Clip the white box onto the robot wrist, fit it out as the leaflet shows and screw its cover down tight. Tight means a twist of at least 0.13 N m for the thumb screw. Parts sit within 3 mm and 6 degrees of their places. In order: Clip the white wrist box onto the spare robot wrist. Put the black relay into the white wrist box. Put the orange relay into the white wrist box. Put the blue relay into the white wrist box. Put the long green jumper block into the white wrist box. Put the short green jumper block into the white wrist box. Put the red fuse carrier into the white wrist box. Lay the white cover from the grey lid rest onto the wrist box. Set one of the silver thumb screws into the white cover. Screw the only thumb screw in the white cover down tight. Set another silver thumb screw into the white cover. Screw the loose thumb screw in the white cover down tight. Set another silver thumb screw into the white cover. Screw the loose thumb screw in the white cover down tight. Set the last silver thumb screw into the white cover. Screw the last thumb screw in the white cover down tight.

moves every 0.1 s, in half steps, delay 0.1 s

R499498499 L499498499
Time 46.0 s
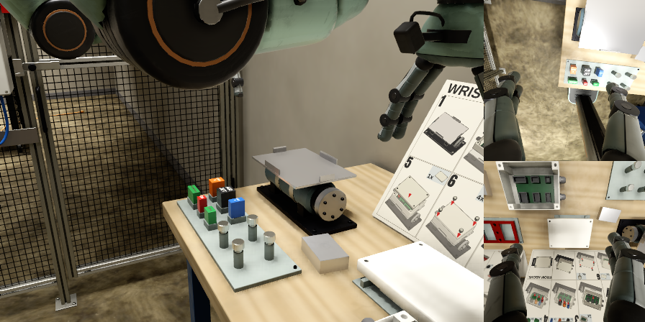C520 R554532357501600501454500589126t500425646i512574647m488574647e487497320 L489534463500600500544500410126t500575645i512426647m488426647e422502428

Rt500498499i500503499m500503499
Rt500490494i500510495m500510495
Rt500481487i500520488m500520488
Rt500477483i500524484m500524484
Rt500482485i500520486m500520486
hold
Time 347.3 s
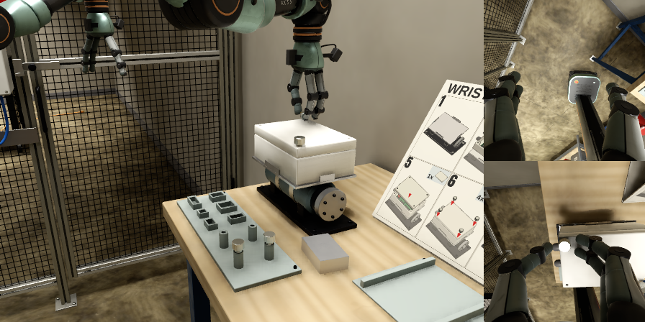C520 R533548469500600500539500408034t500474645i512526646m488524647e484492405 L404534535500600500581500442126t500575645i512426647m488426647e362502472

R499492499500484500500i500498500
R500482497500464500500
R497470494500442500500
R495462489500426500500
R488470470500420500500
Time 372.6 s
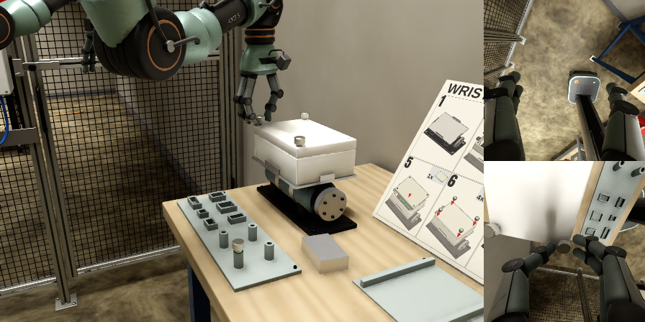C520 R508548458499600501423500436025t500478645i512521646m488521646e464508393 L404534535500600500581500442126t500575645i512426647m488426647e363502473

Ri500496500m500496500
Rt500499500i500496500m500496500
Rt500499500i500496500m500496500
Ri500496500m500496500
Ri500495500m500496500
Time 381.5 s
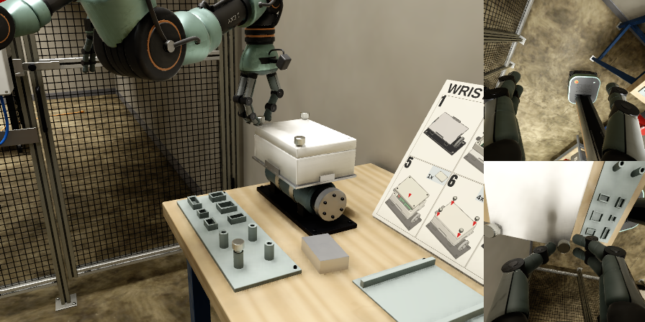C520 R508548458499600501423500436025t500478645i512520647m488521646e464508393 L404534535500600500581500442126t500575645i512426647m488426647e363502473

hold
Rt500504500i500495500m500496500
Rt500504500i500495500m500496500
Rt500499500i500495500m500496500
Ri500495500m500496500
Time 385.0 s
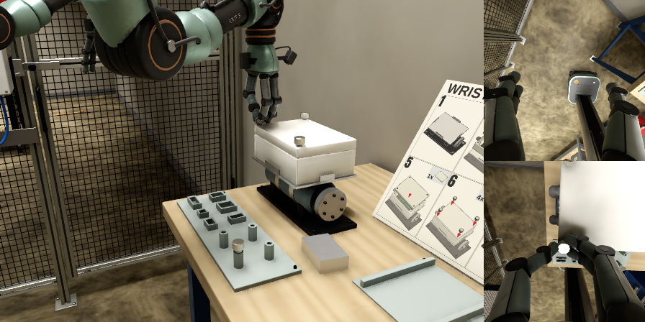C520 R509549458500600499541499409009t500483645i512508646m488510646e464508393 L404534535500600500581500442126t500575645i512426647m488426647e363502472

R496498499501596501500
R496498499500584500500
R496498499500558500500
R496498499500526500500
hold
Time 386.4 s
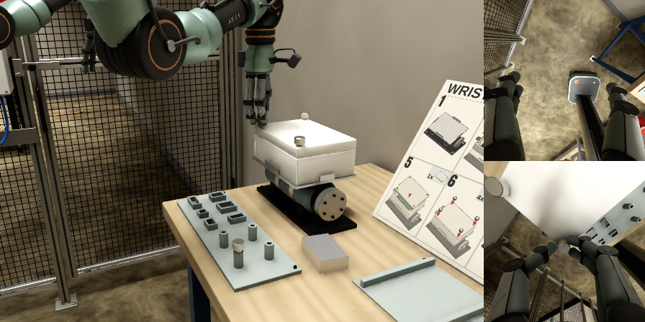C520 R508549458499600500469500405018t500478645i512512646m488514646e464508394 L404534535500600500581500442126t500575645i512426647m488426647e363502472

Rt500501500i500509500
R500498497i500503500
R500498497500494500500i500499500
R500498497500468500500
R500498497500440500500
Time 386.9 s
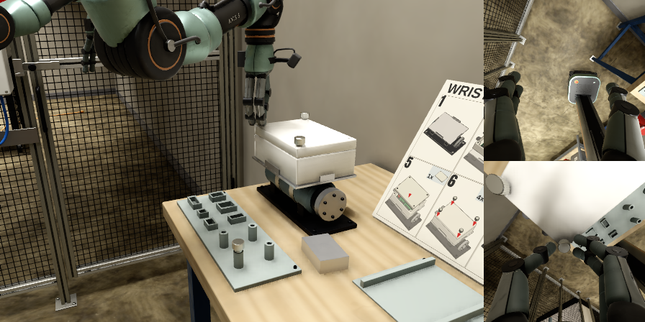C520 R508549458499600500478499402025t500479645i512521646m488520647e464507394 L404534535500600500581500442126t500575645i512426647m488426647e363502473

R499498499500418500500
R499498499500404500500
R497498497500396500500
R499498496500394500500
R500498497500396500500
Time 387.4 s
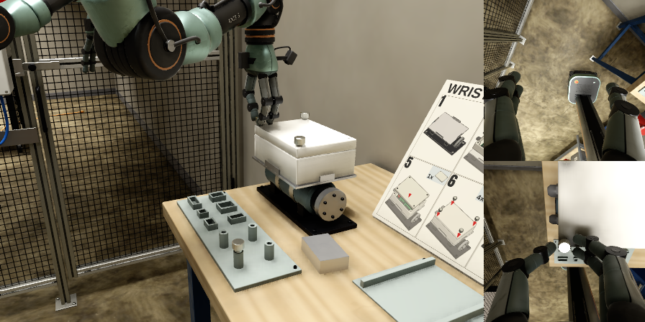C520 R508549458500600499563499423025t500479645i512521646m488520647e464508394 L404534535500600500581500442126t500575645i512426647m488426647e363502473

R501498499500396500500
R500498500500398500500
R499498499500396500500
R499498496500394500500
R499498496500394500500
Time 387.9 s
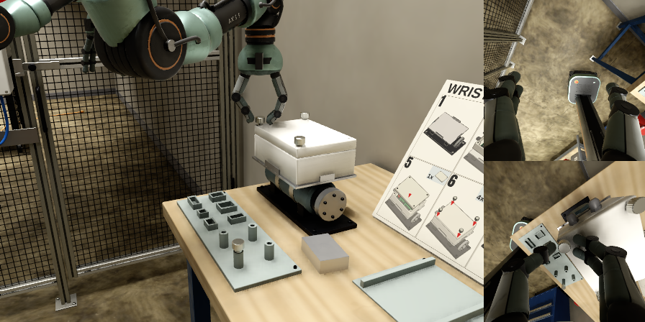C520 R509549458501600499599499510025t500479645i512521646m488520647e464507394 L404534535500600500581500442126t500575645i512426647m488426647e363502473

R500498497500394500500
R499498499500396500500
R499498499500398500500
R499498499500394500500
R500498497500394500500
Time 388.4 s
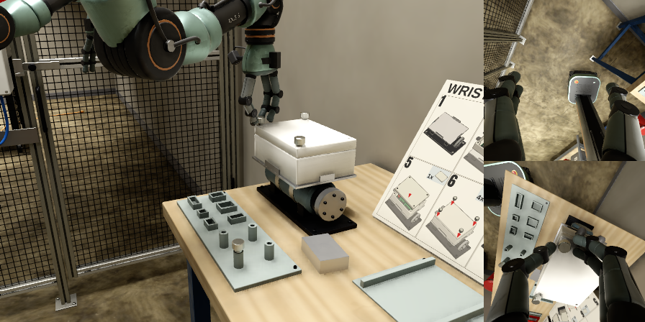C520 R508548459502600500546499589025t500479645i512521646m488520647e464508394 L404534535500600500581500442126t500575645i512426647m488426647e363502473

R500498497500394500500
R500498497500394500500
R500498497500398500500
R497496497500396500500
R497498497500396500500
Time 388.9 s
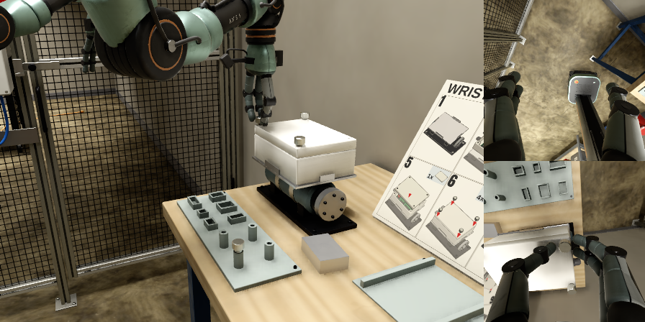C520 R508548458501600501450499587025t500479645i512521646m488520647e464508393 L404534535500600500581500442126t500575645i512426647m488426647e363502473

R499498499499396499500
R499498499499396499500
R497498497500394500500
R497500497500396500500
R500498497500398500500
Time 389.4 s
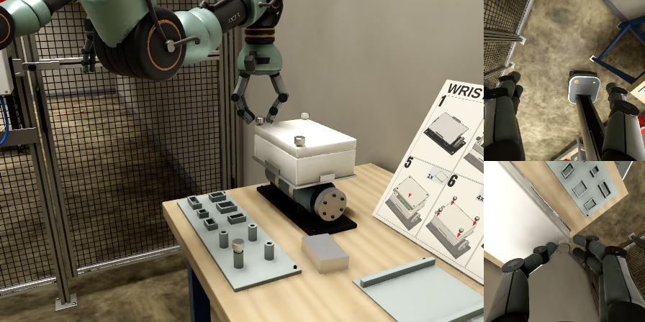C520 R508548458500600501400500506025t500479645i512521646m488520647e464508393 L404534535500600500581500442126t500575645i512426647m488426647e363502473

R500496497500396500500
R500496497500410500500
R500498497500426500500
R500498497500456500500
R499498499
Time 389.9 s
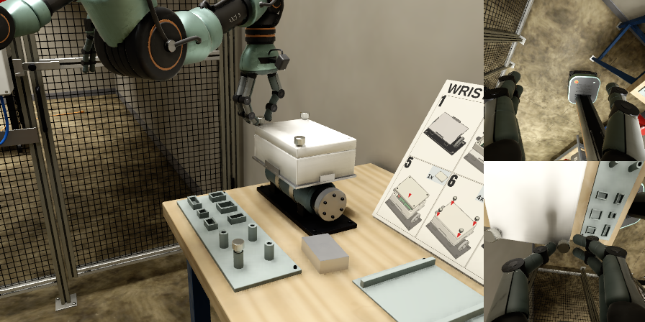C520 R508548458499600500422499437025t500479645i512521646m488520647e464508393 L404534535500600500581500442126t500575645i512426647m488426647e363502473

hold
hold
Rt500503500i500497500m500496500
Rt500504500i500496500m500495500
Rt500504500i500496500
Rt500504500i500496500m500495500
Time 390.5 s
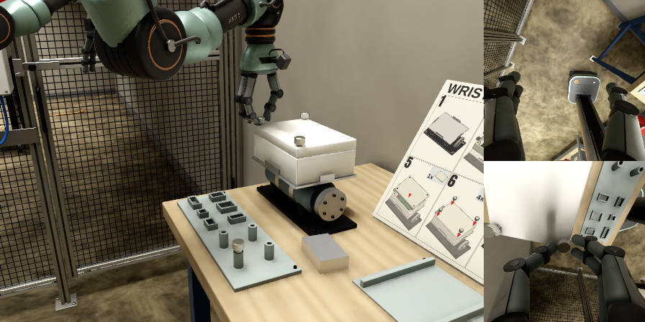C520 R508548458499600500423499437019t500481645i512518646m488517647e464507394 L404534535500600500581500442126t500575645i512426647m488426647e363502473

Rt500499500i500496500m500495500
Ri500496500m500495500
Ri500496500m500495500
Ri500496500m500495500
R500498497500504500500i500496500m500499500
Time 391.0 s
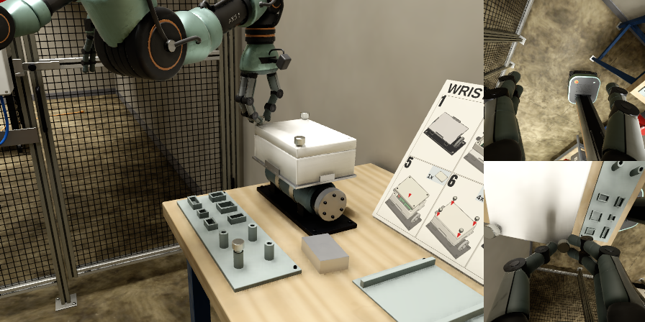C520 R508548458499600500423499437014t500480645i512512646m488511647e464508393 L404534535500600500581500442126t500575645i512426647m488426647e363502472

R500498497500530500500i500496500m500501499
R501500499500560500500i500495500
R501500499501582499500i500500499m500498499
R501498499501598499500t500506498i500496498m500493498
R499498499500604500500t500512496i500492496m500488496
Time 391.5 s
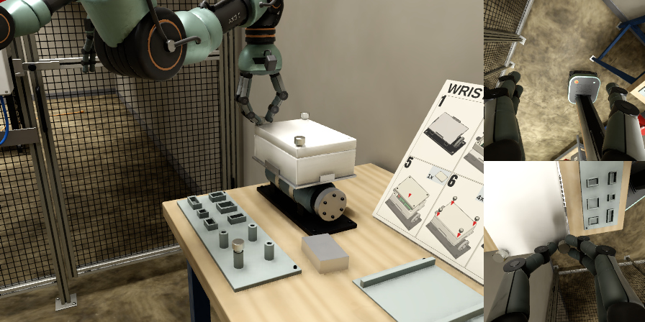C520 R508548458500600501400500491013t500481645i512509646m488513647e464508393 L404534535500600500581500442126t500575645i512426647m488426647e363502473

R500498500500606500500t500515494i500489495m500485494
R501498499500606500500
R501496499500604500500m500485494
R501496499500604500500t500513495
R501496499501606499500
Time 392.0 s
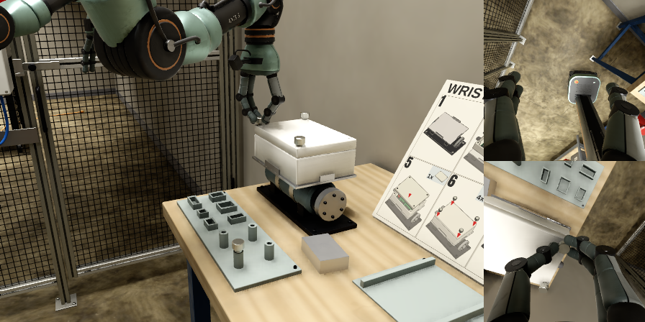C520 R507548458500600501438500579009t500484644i512507645m488511647e464507394 L404534535500600500581499442126t500575645i512426647m488426647e363502473

R503496497501604499500
R503496497500604500500
R501496496500604500500
R501496496500604500500
R501496496500604500500
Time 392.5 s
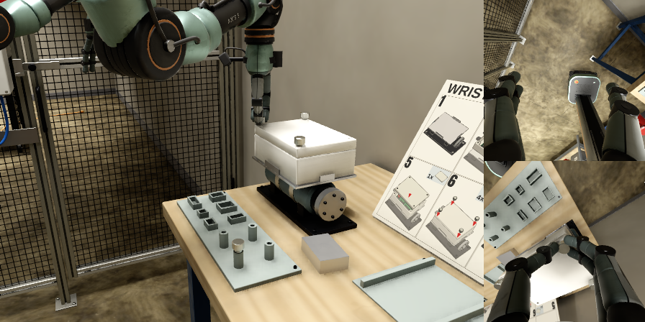C520 R508548459501600500532499595009t500484645i512507645m488511647e464508394 L404534535500600500581499442126t500575645i512426647m488426647e363502473

R501496496500606500500
R500496494500604500500
R502496493500604500500
R500498494500606500500
R499498493500604500500
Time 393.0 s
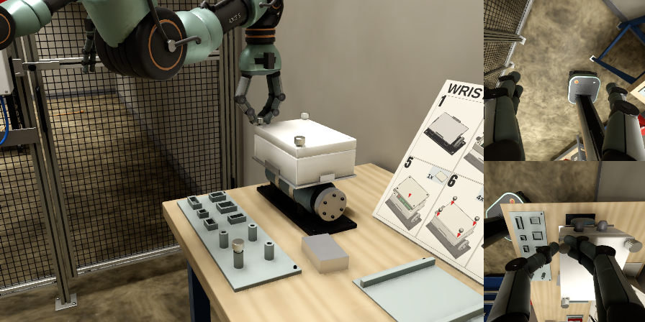C520 R509549459501600499597499525009t500484645i512507645m488511647e464507394 L404534535500600500581499442126t500575645i512426647m488426647e362502472

R499496493500604500500
R499498493500606500500
R497498494500604500500
R497496494500606500500
R497496494500602500500
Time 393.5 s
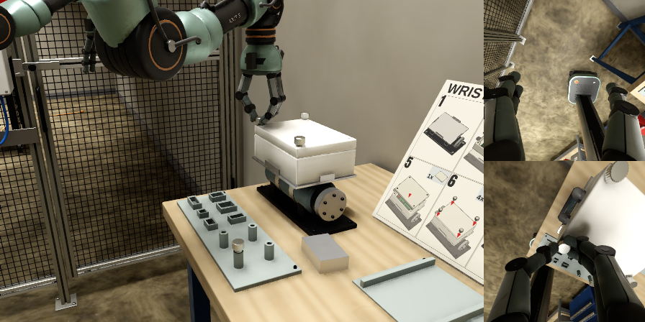C520 R509549458500600499573499432009t500483645i512507645m488511647e464508394 L404534535500600500581500442126t500575645i512426647m488426647e362502472

R496496496500602500500
R496496496501604501500
R496496496501604501500
R496496496500590500500
R496496499500574500500
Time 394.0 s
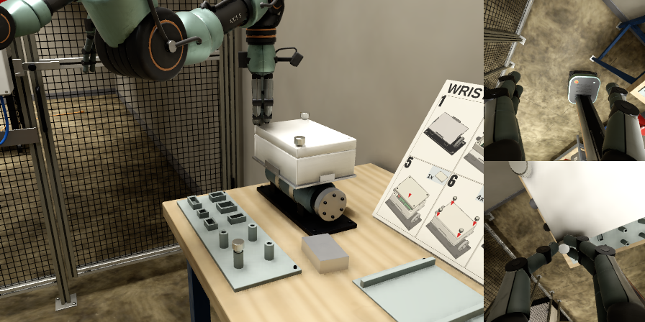C520 R509549458499600500487500401009t500483645i512507645m488511647e464508393 L404534535500600500581500442126t500575645i512426647m488426647e363502472

R496496499500542500500
R496496499500514500500
Ri500492497
hold
Rt500510496i500494498m500489496
Rt500504499i500498499m500496499
Rt500499500i500501500m500501500
Rt500498500i500502500m500502500
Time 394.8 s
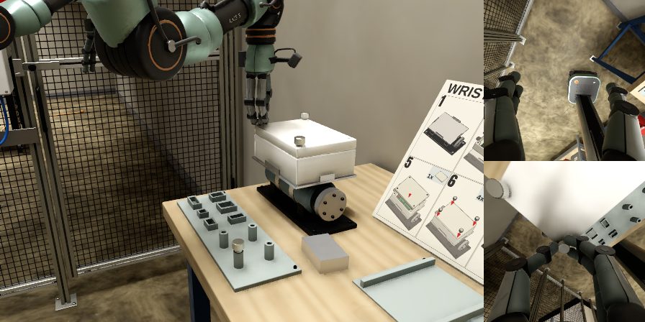C520 R508548458499600500468500405011t500482645i512508646m488512647e464508393 L404534535500600500581500442126t500575645i512426647m488426647e363502472

Rt500497500i500503500m500503500
Rt500496500i500504500m500504500
Rt500495500i500511500m500508499
Rt500498500i500513500m500506499
Rt500501500
Ri500504500m500502500
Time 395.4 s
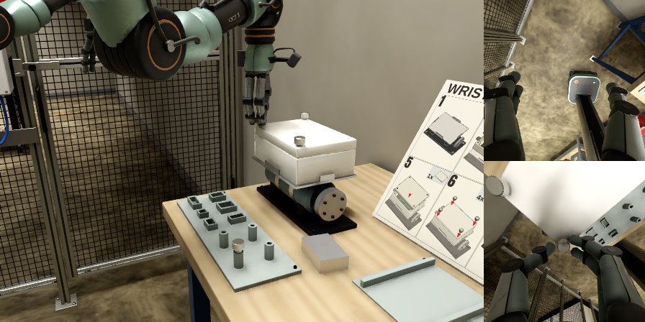C520 R508548458499600500469500405025t500477645i512519646m488519646e464508394 L404534535500600500581500442126t500575645i512426647m488426647e363502473

R500500497500494500500
R500500497500470500500i500498500
R500498497500440500500
R500498497500416500500
R499498499500404500500
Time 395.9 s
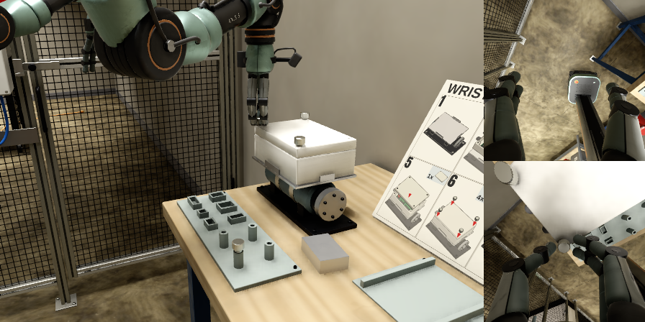C520 R508549458499600499501499400025t500479645i512521646m488520646e464508394 L404534535500600500581500442126t500575645i512426647m488426647e363502473

R499498499500398500500
R499498499500396500500
R500498497500394500500
R500498497500396500500
R500498497500396500500
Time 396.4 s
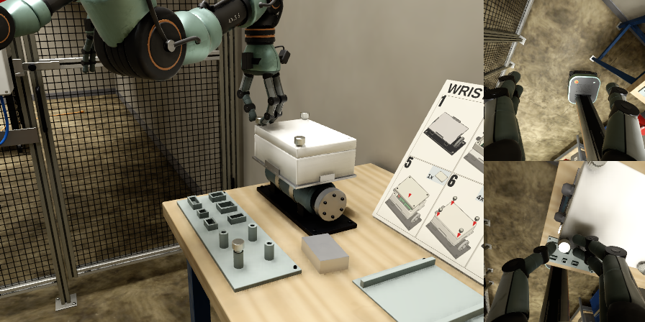C520 R509549458500600499583499445024t500479645i512520646m488520646e464507394 L404534535500600500581500442126t500575645i512426647m488426647e363502473

R499498499500396500500
R499498499500398500500
R500498497500396500500
R500498497500394500500
R499498496500396500500
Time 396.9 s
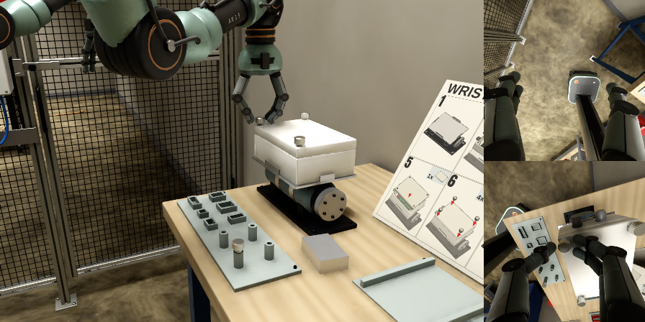C520 R509548458501600499592499540024t500479645i512520646m488520646e464507393 L404534535500600500581500442126t500575645i512426647m488426647e363502473

R497498497500396500500
R499498499500394500500
R499498499500396500500
R500498497500398500500
R500500497500394500500
